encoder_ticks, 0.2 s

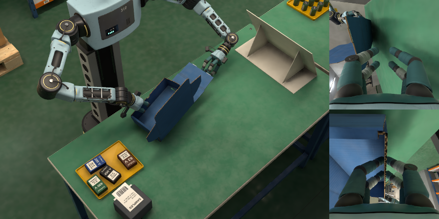R joints 77 56 -105 114 97 -43 -140, 389 -86 877, -4 56 -83, -99 -13 -4, 0, tips 19 -4 130, 19 8 131, -19 8 130, -19 -5 130. L joints 11 59 -30 70 -44 78 69, 425 303 861, 13 -92 -37, -5 36 -93, 20, tips 19 18 131, 19 -18 131, -19 -18 131, -19 18 131. Torso joints 733. Base. Camera 1423 -817 2500, -46 39 -80, 65 76 -1
2926,2681,848,3343,3156,1564,453,0,19,-4,130,19,8,131,-19,8,130,-19,-5,130,2177,2720,1710,2844,1553,2930,2835,20,19,18,131,19,-18,131,-19,-18,131,-19,18,131,733,0,0,2048

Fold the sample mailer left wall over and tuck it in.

2926,2682,848,3343,3157,1565,451,0,19,20,115,19,-28,103,-19,-26,105,-19,27,106,2171,2719,1707,2874,1550,2905,2848,20,19,18,131,19,-18,131,-19,-18,131,-19,19,131,733,0,0,2048
